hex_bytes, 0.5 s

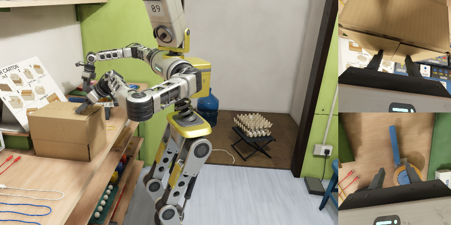R -532 555 1746, -27 96 2, 7 0 100, 56. L -375 456 1146, -73 67 13, -17 0 -99, 60. Base. Camera 675, 1 38 92, 100 -1 0

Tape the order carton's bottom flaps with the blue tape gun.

7F48688507DC7D183D7EB800800800800800800745800800800
